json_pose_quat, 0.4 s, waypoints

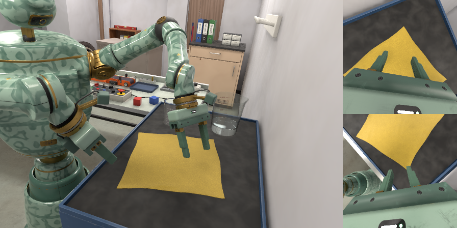R 567 146 1056, -9 54 -84, 97 24 5, 36. L 612 384 1040, 48 8 -88, 13 -99 -2, 63. Camera 1029 61 1400, -78 44 -44, 46 89 7
{"right": {"position": [0.567, 0.146, 1.056], "rotation": [0.208, -0.587, -0.758, -0.195], "gripper": 0.036}, "left": {"position": [0.612, 0.384, 1.040], "rotation": [0.023, -0.967, -0.060, -0.248], "gripper": 0.063}}

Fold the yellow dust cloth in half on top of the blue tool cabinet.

{"right": {"position": [0.577, 0.182, 1.021], "rotation": [0.232, -0.638, -0.700, -0.220], "gripper": 0.035}, "left": {"position": [0.685, 0.386, 1.016], "rotation": [0.032, -0.945, -0.112, -0.306], "gripper": 0.033}}
